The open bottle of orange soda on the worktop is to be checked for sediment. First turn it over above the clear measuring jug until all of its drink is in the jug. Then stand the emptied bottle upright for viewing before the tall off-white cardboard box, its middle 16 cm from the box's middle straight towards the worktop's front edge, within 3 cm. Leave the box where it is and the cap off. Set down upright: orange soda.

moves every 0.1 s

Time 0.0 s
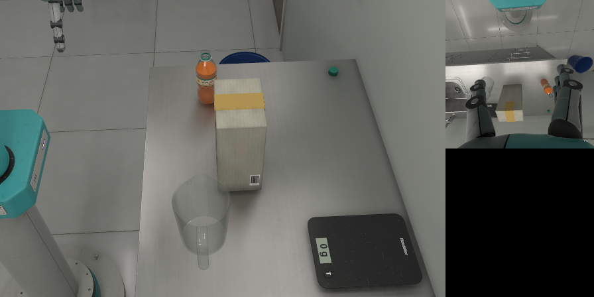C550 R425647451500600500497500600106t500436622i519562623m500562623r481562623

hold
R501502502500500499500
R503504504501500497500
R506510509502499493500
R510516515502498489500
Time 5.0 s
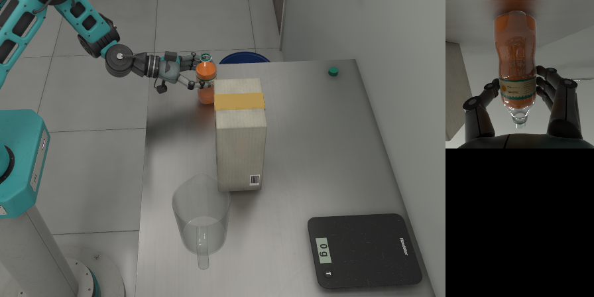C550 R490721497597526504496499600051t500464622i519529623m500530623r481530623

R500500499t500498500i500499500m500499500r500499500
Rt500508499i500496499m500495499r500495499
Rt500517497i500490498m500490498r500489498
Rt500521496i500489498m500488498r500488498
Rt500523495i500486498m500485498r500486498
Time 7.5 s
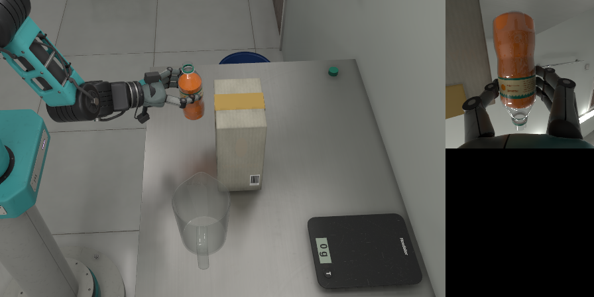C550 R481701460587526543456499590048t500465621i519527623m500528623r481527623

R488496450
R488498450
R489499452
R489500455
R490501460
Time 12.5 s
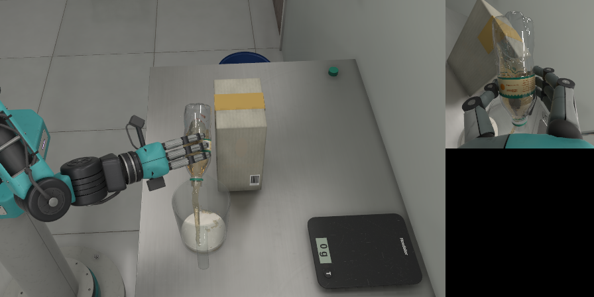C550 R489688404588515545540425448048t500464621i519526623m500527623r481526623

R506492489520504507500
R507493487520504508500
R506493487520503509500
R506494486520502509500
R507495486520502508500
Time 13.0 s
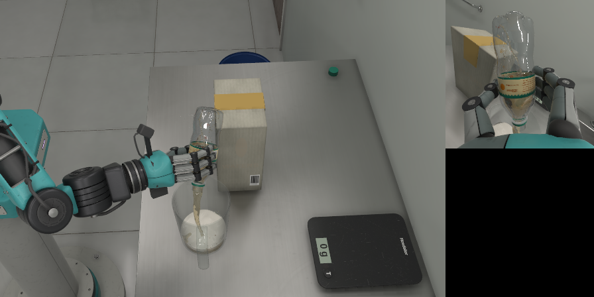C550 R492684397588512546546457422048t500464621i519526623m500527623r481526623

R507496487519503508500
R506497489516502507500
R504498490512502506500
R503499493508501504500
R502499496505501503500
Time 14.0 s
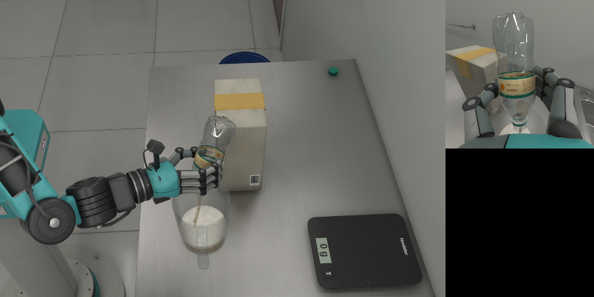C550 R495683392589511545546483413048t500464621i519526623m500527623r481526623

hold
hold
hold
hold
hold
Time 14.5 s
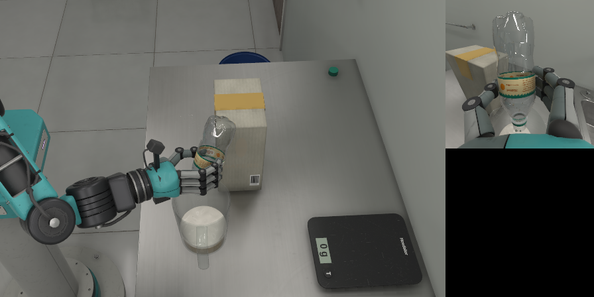C550 R495683392589511545546483413048t500464621i519526623m500527623r481526623

hold
hold
hold
hold
hold
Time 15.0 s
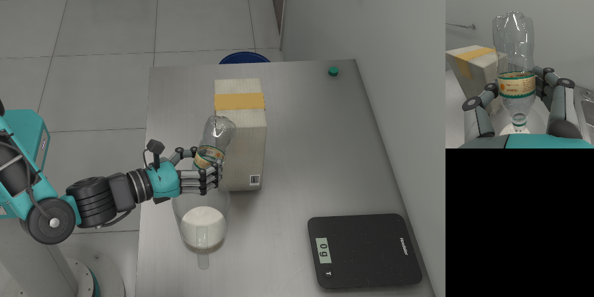C550 R495683392589511545546483413048t500464621i519526623m500527623r481526623

hold
hold
hold
hold
hold
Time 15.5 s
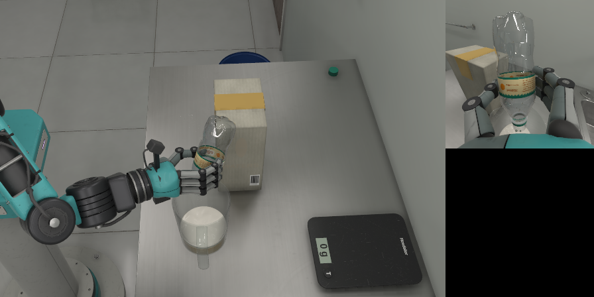C550 R495683392589511545546483413048t500464621i519526623m500527623r481526623

hold
R500499500498499499500
R499497500495499497500
R499493501490499495500
R499490502485498493500
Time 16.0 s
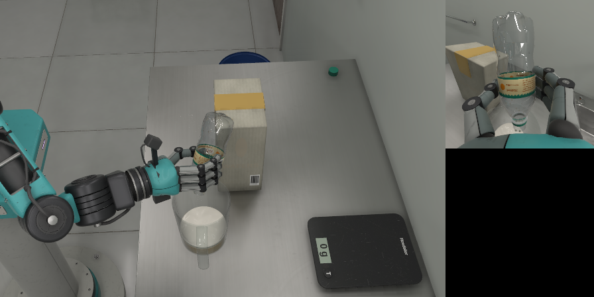C550 R494681392588511545547471416048t500464621i519526623m500527623r481526623

R498488503479497490500
R496486504475497488500
R494485506472496488500
R493486508471496488500
R491487510470495488500
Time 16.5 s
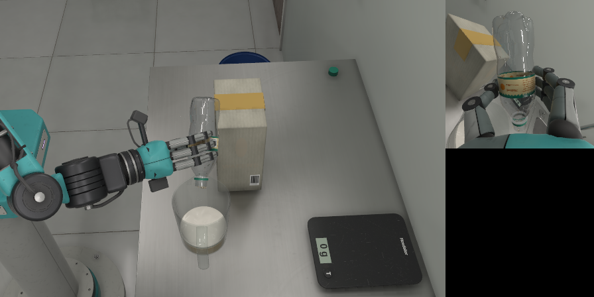C550 R492673395588515545540426446048t500464621i519526623m500527623r481526623

R490490511470495489500
R489492512470495489500
R489493514470495489500
R488495516470496489500
R487498517469499490500
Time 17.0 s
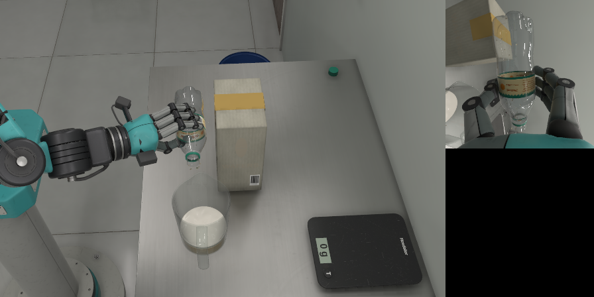C550 R485670403588522541524403500048t500464621i519526623m500527623r481526623

R487500518469503491500
R487502519470506491500
R487505520470509492500
R488508520470511494500
R489510519470513497500
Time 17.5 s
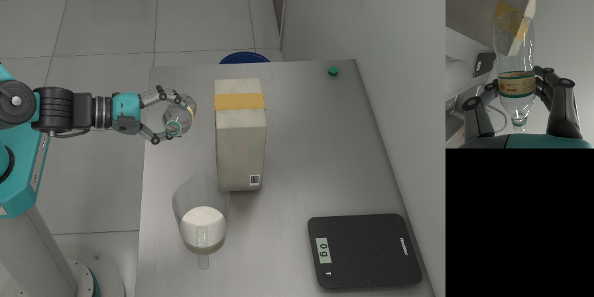C550 R479672413596526513516416552048t500464621i519526623m500527623r481526623

R490511518471514499500
R491510516475512500500
R493510514478511501500
R494511512479511503500
R494512513479511504500
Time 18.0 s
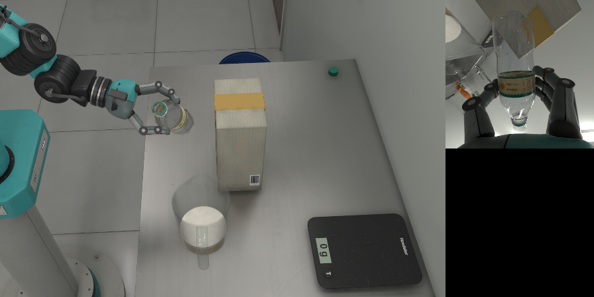C550 R474679421594527480531448579048t500464621i519526623m500527623r481526623

R495513512480512505500
R496516514479514507500
R496522517477517510500
R496530519478518511500
R496539520481519511500
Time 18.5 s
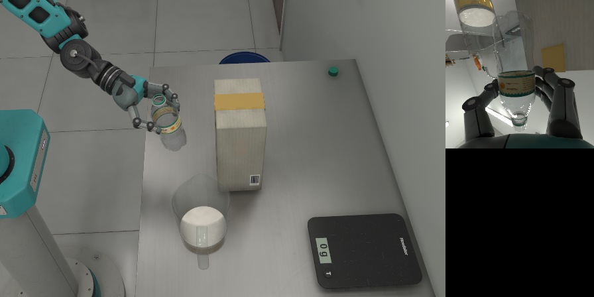C550 R471691429580527446558489580048t500464621i519526623m500527623r481526623

R497548518487515508500
R499555514494509504500
R500553508
R501544504
R501532501
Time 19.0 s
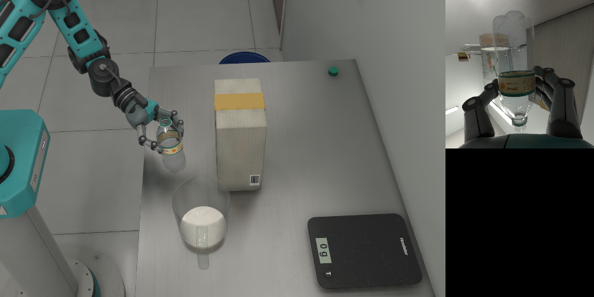C550 R471717435571526435567500574048t500464621i519526623m500527623r481526623

R501521500
R500513500
R500508500
hold
hold
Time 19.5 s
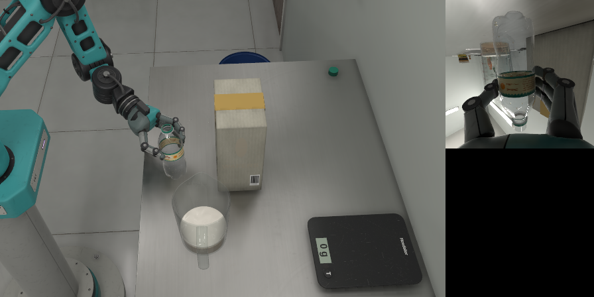C550 R471721435571525435568499574048t500464621i519526623m500527623r481526623

Rt500519497i500490498m500489498r500490498
R499503501t500506500i500496500m500496500r500497500
Rt500499500i500501500m500501500r500501500
hold
Ri500501500m500501500r500501500
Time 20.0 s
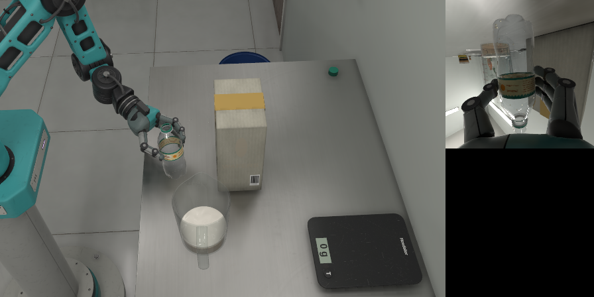C550 R471721435571526435568499574052t500462621i519528623m500529623r481528623

Rt500499500i500501500m500501500r500501500
R497499502t500497500i500503500m500503500r500503500
R494497506t500493500i500509500m500509500r500509500
R490494511t500490500i500513500m500512500r500513500
R485491514t500489500i500515500m500514500r500515500
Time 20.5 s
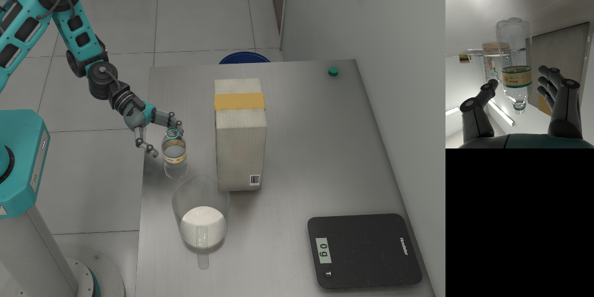C550 R468720438571526435567499574067t500456622i519537624m500538623r481537623

R480484518t500488500i500514500m500513500r500514500
R478478520t500490501i500513500m500513500r500513500
R480476517t500490500i500511499m500511499r500511499
R485477513t500494500
R491483509t500497500m500504500r500504500
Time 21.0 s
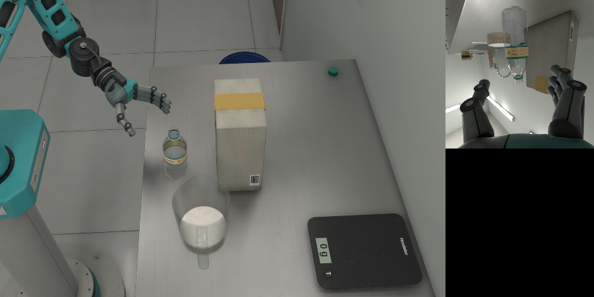C550 R458708447571526435567499574096t500443622i519553623m500553623r481553623

R495489505t500500499i500502500m500502500
R498495502
Rt500501500
R500500500
hold
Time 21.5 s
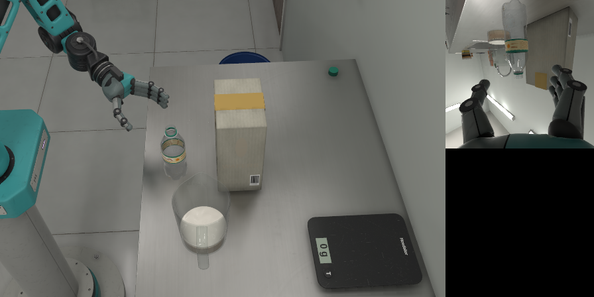C550 R457706448571526435568499574096t500444622i519555623m500555623r481555623

hold
hold
hold
hold
hold
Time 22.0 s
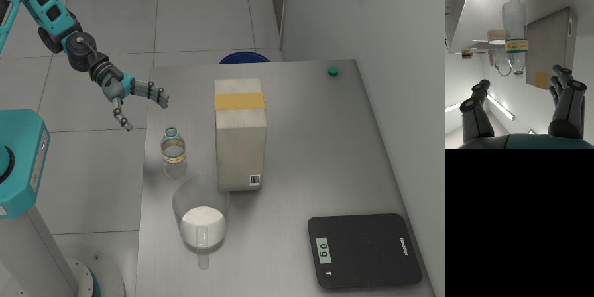C550 R457706448571526435568499574096t500444622i519555623m500555623r481555623

hold
hold
hold
hold
hold
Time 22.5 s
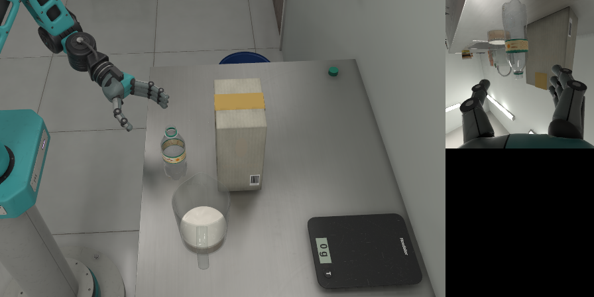C550 R457706448571526435568499574096t500444622i519555623m500555623r481555623

hold
hold
hold
hold
hold
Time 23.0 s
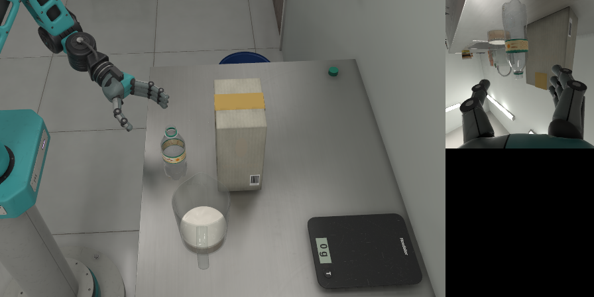C550 R457706448571526435568499574096t500444622i519555623m500555623r481555623

hold
hold
hold
hold
hold
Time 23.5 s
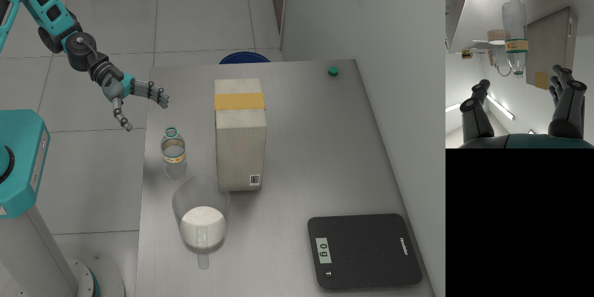C550 R457706448571526435568499574096t500444622i519555623m500555623r481555623

done
